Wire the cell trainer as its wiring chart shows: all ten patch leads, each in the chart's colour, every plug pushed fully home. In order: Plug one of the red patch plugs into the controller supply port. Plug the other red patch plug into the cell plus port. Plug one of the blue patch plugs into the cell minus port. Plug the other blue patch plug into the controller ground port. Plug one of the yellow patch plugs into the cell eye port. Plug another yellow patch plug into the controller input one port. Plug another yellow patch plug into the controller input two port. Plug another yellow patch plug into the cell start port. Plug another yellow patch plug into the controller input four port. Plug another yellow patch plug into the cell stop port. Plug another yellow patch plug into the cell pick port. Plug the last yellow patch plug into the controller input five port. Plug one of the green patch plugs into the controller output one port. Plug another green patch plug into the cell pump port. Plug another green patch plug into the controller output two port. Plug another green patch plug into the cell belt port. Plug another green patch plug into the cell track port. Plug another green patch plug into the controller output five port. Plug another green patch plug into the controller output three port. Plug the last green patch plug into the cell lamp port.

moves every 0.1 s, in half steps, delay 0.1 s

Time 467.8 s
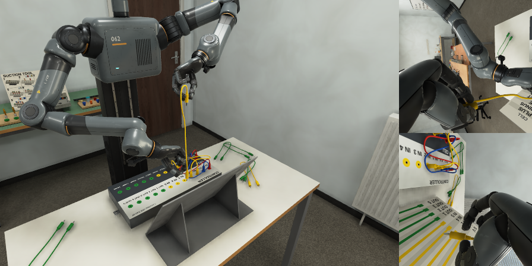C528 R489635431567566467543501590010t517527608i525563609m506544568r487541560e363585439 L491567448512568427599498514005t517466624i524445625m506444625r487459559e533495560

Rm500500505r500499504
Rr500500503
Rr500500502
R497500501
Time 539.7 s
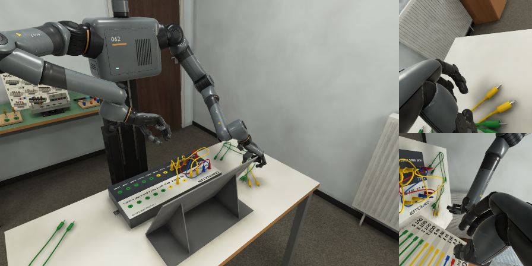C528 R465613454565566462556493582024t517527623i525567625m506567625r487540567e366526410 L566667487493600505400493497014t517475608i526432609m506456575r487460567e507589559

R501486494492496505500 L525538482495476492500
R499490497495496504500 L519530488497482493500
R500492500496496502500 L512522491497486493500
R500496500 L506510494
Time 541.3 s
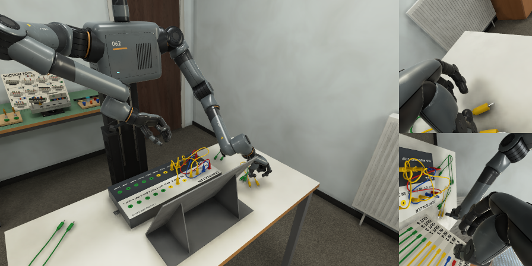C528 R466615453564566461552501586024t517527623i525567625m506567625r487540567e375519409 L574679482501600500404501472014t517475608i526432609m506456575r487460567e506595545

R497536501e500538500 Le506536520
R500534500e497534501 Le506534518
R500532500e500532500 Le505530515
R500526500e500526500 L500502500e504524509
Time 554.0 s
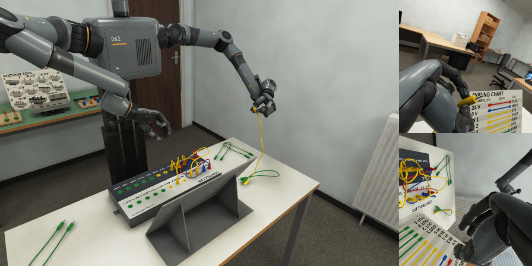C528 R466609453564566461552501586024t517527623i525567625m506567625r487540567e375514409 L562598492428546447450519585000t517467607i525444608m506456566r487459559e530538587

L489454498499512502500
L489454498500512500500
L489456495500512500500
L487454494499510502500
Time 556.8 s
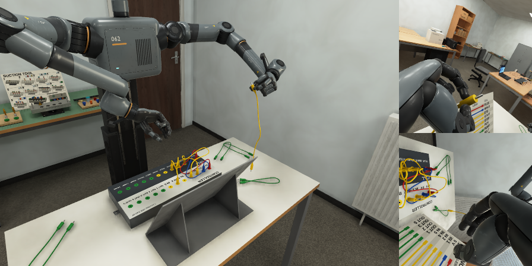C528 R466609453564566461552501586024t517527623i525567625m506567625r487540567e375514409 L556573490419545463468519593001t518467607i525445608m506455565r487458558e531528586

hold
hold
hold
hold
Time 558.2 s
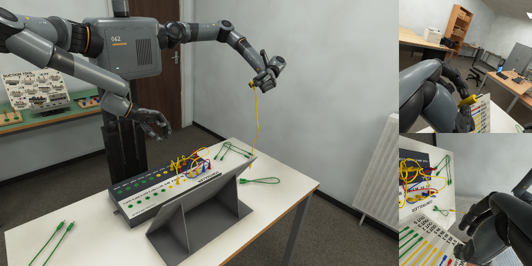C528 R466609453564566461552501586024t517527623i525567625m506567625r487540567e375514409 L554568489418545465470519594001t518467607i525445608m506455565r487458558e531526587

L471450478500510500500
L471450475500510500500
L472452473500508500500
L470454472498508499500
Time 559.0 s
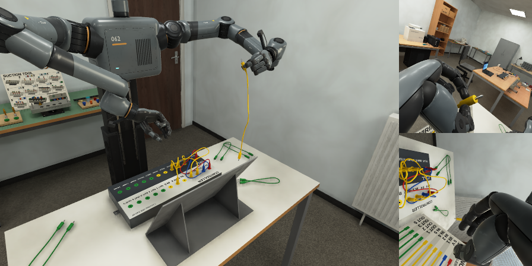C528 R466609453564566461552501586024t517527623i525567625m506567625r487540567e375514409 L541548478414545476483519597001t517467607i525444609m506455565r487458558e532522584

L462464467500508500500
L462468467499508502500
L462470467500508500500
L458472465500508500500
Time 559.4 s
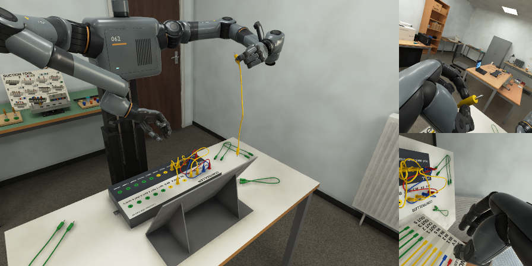C528 R466609453564566461552501586024t517527623i525567625m506567625r487540567e375514409 L533540471413545482490519598001t517467607i525444609m506455565r487458558e534522580

L456474464500508500500
L458476462500508500500
L458478462500508500500e510500469
L455480463500508500500
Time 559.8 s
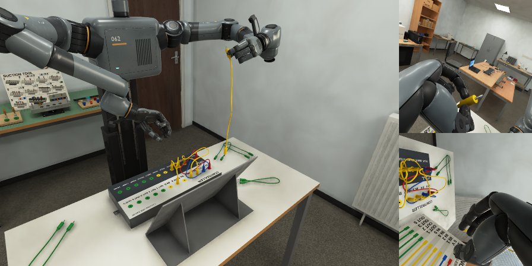C528 R466609453564566461552501586024t517527623i525567625m506567625r487540567e375514409 L524534463412545488496519598001t517467607i525444609m506455565r487458558e536523574

L453480462498508499500
L453482462500508500500
L454482465500508500500
L454484465500508500500
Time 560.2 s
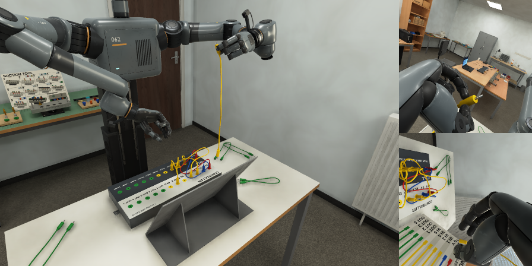C528 R466609453564566461552501586024t517527623i525567625m506567625r487540567e375514410 L514530455411545493502519598001t517467607i525444609m506455565r487458558e538524565

L455486463499508502500
L455490463500506500500
L454492465500506500500
L456492468498506499500
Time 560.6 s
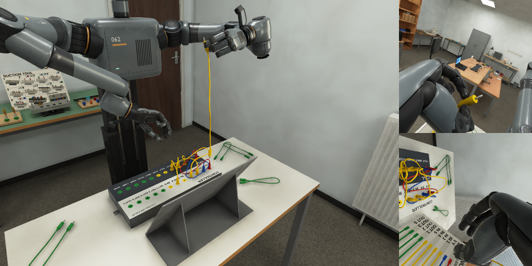C528 R466609453564566461552501586024t517527623i525567625m506567625r487540567e375514410 L504527447411545499508519598001t517467607i525444609m506455565r487458558e539525556

L464496475498506499500
L474498482
L482500487500502500500
L490500494
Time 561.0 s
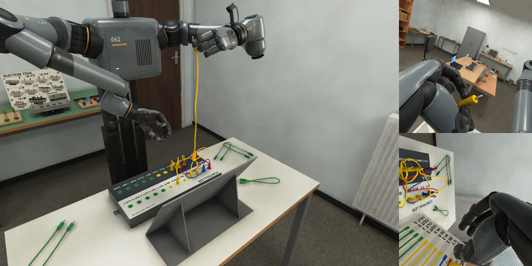C528 R466610453564566461552501586024t517527623i525567625m506567625r487540567e375514410 L496527441411545503513519597001t517467607i525444609m506455565r487458558e540525549

hold
hold
hold
hold
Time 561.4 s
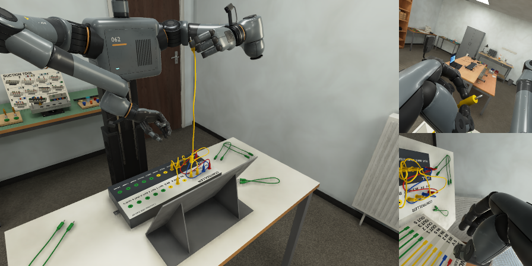C528 R466609453564566461552501586024t517527623i525567625m506567625r487540567e375514410 L495527441411545503513519597001t517467607i525444609m506455565r487458558e540526548

L500498500
hold
hold
hold
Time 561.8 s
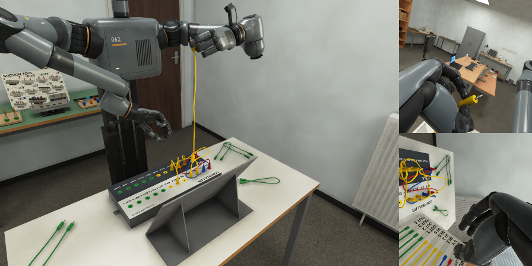C528 R466609453564566461552501586024t517527623i525567625m506567625r487540567e375514410 L495526441411545503513519597001t517467607i525444609m506455565r487458558e539526548

hold
hold
hold
hold
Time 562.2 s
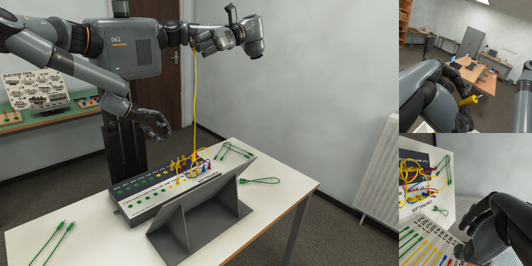C528 R466609453564566461552501586024t517527623i525567625m506567625r487540567e375514410 L495526441411545503513519597001t517467607i525444609m506455565r487458558e540526548

hold
hold
hold
hold
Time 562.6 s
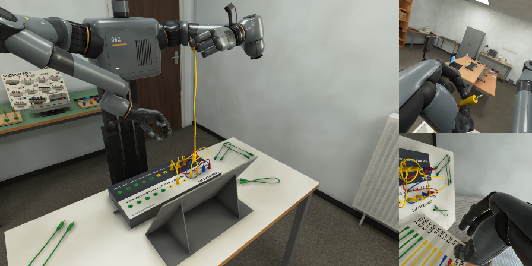C528 R466609453564566461552501586024t517527623i525567625m506567625r487540567e375514410 L495526440411545503513519597001t517467607i525444609m506455565r487458558e540526548

hold
hold
hold
hold
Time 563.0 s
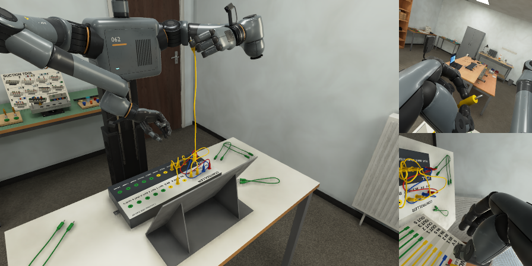C528 R466609453564566461552501586024t517527623i525567625m506567625r487540567e375514410 L495526441411545503513519597001t517467607i525444609m506455565r487458558e539526548

R511506490500498500500t500495501i500505500m500505500e513496498
R523512479502494501500t500494501i501506500m500506500
R533516469502492504500t500495500e533492499
R541518464502490504500e543490498
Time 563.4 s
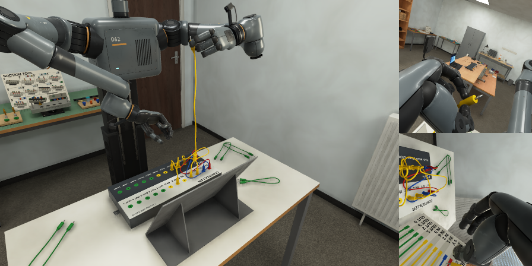C528 R468611451564567462550501587031t517523624i526571625m506571625r487540567e377514409 L495526441411545503513519597001t517467607i525444609m506455565r487458558e539525548

R545518462504490505500
R545520464504490505500t500499500e533508499
R546520467502488504500
R548514468502488504500
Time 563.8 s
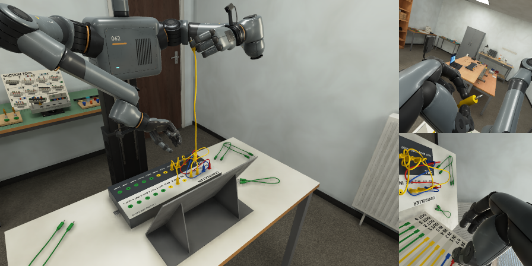C528 R478615443565570469543500590036t517521624i526573625m506573625r487540567e386514409 L495527441411545503513519597001t517467607i525444609m506455565r487458558e540525548

R551510470502492504500
R552506473502494504500
R546502479501496503500
R538502484500498500500
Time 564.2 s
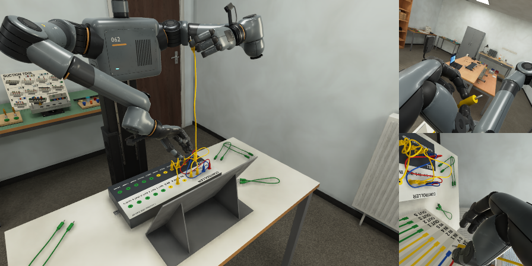C528 R489618437564572475537500593036t516520624i526573625m506573625r487540567e390520409 L495526440411545503513519597001t517467607i525444609m506455565r487458558e539526548

R531502488
R521502492
R510500495
R503500499
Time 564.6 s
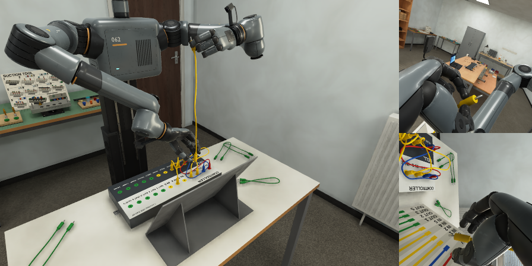C528 R496618434564573476536500593036t516520624i526573625m506573625r487540567e394524409 L495526441411545503513519597001t517467607i525444609m506455565r487458558e539526548

hold
hold
hold
R501502503
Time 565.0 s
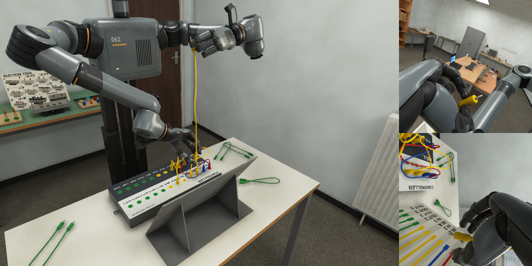C528 R496619434564572476536500593036t516520624i526573625m506573625r487540567e394524409 L495526441411545503513519597001t517467607i525444609m506455565r487458558e539526548

R504504505t500504500i500496500m500496500
Rt500506500i499494500m500494500
R502500501m500494500
Rt500505500i499494500m500494500
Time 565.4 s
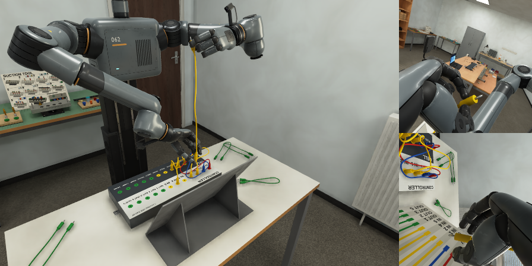C528 R497619434564572475536500593030t517523624i526570625m506570625r487540567e395525409 L495526440411545503513519597001t517467607i525444609m506455565r487458558e539526548

Rt500504500i499494500m500494500
Rt500504500i499494500m500494500
Rt500505500i499494500m500494500
Rt500505500i499494500m500494500
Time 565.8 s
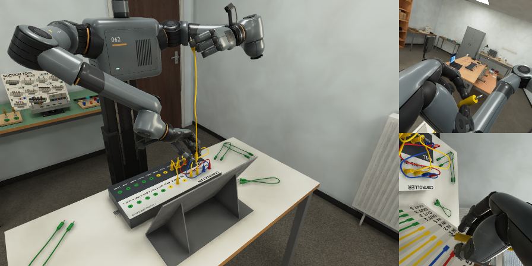C528 R497619434564572475536500593017t517529624i525562625m506563625r487540567e395525409 L495526441411545503513519597001t517467607i525444609m506455565r487458558e539526548

Rt500505500i499493500m500494500
Rt500505500i499493500m500494500
R500500500t500502499i500496499m500498499
Rt501508498i500494498m500495498r500500499
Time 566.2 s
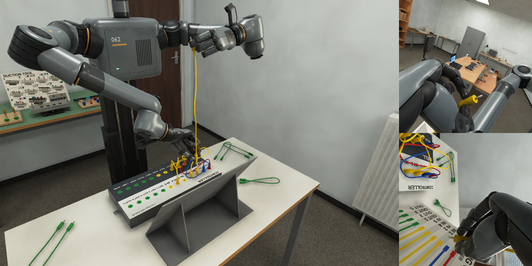C528 R497619434564572476536500593008t516532624i524557626m506557626r487540567e395525409 L495526441411545503513519597001t517467607i525444609m506455565r487458558e539526548

Rt501513496i499493497m500493496r500500497
Rt501514497
Rt501512497m500494498r500500497
Rm500494498r500500497
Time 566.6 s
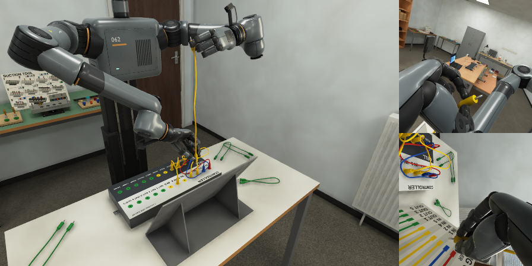C528 R497619434564572476536500593005t516533624i524554625m506555625r487541564e395525409 L495526440411545503513519597001t517467607i525444609m506455565r487458558e539526548

Rr500500497
Rr500500497
hold
Rr500501497
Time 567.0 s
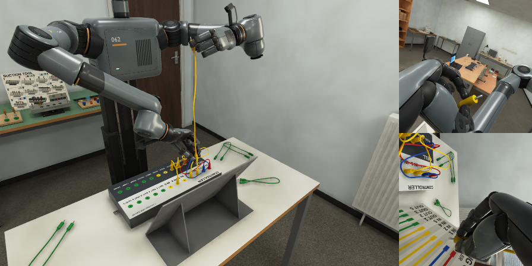C528 R497619434564572476536500593005t516533624i524554625m506555626r487541560e395525409 L495526441411545503513519597001t517467607i525444609m506455565r487458558e539526548

hold
L502502501
R496494502r500501498 L515508507496500495500
R491488506 L531516514492502490500
R488482509 L546524521485502486500
R486478508498502499500 L555534525483502482500
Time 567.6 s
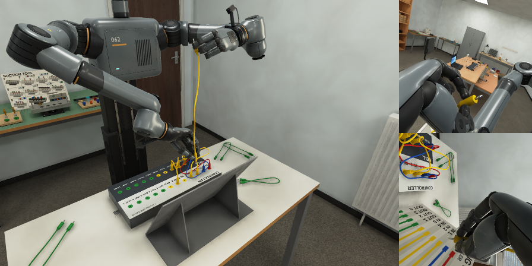C528 R496618435565572476536500593005t516533624i524554625m506555626r486542557e394523409 L498528442413549502514522597001t517467607i525444609m506455565r487458558e540526549

R486476508 L559538527481502481500
R485476509 L557540526481502481500
R486476508499502497500 L554544524480504479500
R486476508 L550546521480504479500
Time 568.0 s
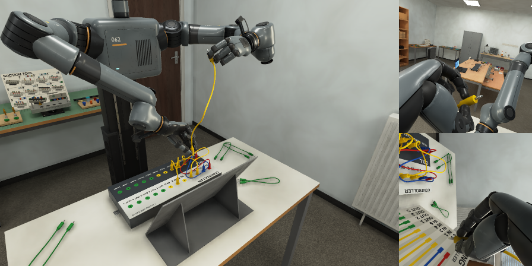C528 R493613437565572474537500593005t516533624i524554625m506555626r486542556e393516409 L511537447420560495519533592001t517467607i525444609m506455565r487458558e539529555

R486474508 L546550521479502477500
R487472506498502499500 L544554520479502477500
R490472508 L540554520480504476500
R492474509 L534558521481506474500
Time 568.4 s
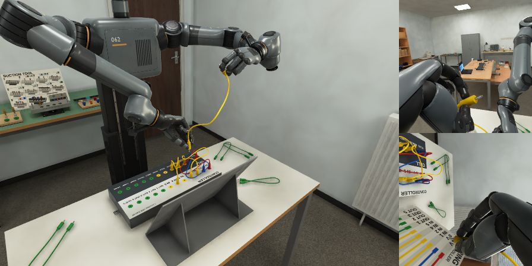C528 R490607438566571473538500592005t516533624i524554625m506555626r486542556e391510410 L522549452431571486527543586001t517467607i525444609m506455565r487458558e539532560

R495474509 L531562519482506475500
R496472507498502499500 L528564515482506475500
R496470507 L525570513482506475500
R496472507 L520574513482506475500
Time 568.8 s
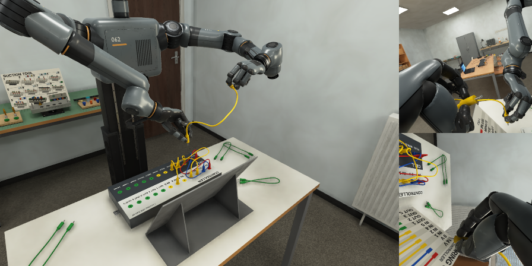C528 R489601440566570472539501592005t516533624i524554625m506555626r486542556e390503412 L530562455445580478540549578001t517467607i525444609m506455565r487458558e538536563

R496472507501502498500 L517572510482506475500
R496472507 L512570507482506472500
R497472505498500499500 L502570504482506472500
R497472505498500499500 L493572500483508473500
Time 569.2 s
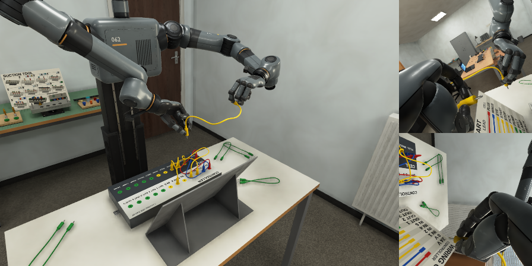C528 R488595441566569471540500592005t516533624i524554625m506555626r486542556e389498414 L534579457460586468553550568001t517467607i525444609m506455565r487458558e537542566

R497470505 L488572497485508474500
R497472505500502500500 L486572496485508474500
R497472505498502499500 L480572495485508474500
R496472507 L475572494485508474500t502497499i499504498
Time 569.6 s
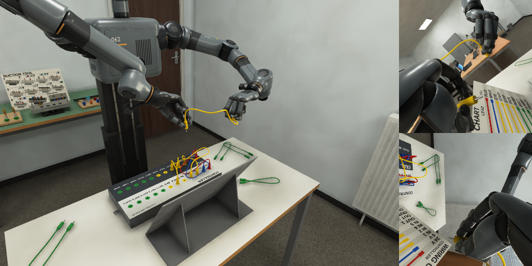C528 R487589442566569470541501591005t516533624i524554625m506555626r486542556e387492416 L533595456475588460566546559001t517467607i525444609m506455565r487458558e535548567

R497470505 L475570491485508474500
R497470505498502499500 L476568490485508474500
R499472506 L472564488485510474500
R501472506e497476512 L470558488486510473500
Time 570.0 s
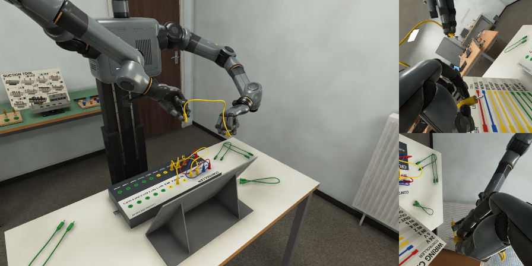C528 R487582443566568469542501591005t516533624i524554625m506555626r486542556e386486419 L528611454489586451578538549001t517467607i525445609m506455565r487458558e532556567

R502472504 L468554487486510473500
R500472504501502498500 L463552487486512473500
R500472504499502497500 L460548485486512473500
R500470504 L457544483486512473500
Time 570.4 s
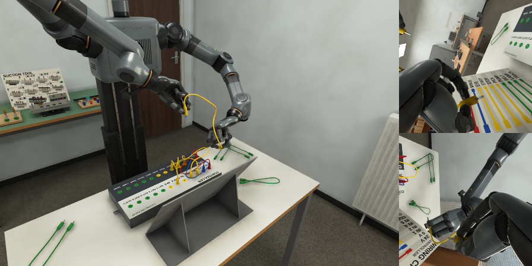C528 R487576445566568468542501591005t516533624i524554625m506555626r486542556e384481422 L522623451501582442588526539001t517467607i525445609m506455565r487458558e529563566

R501470506 L453540481486512473500
R502470504 L450538479488512474500
R502474504 L453530481489510477500
R502480504500502500500 L458522484491508480500
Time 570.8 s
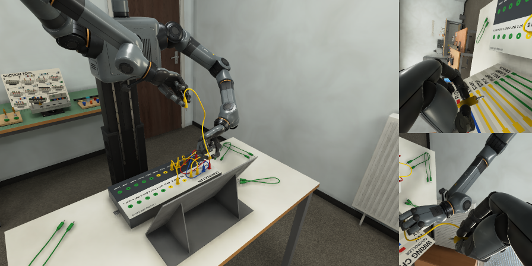C528 R487570445567567468543501590005t516533624i524554625m506555626r486542556e382477425 L512632446511574434595511528001t517467607i525445609m506455565r487458558e526569563

R502484501 L468516487493506484500
R502488501499500497500 L477510491496506488500
hold
R500498500500500500500 L497500498498500499500
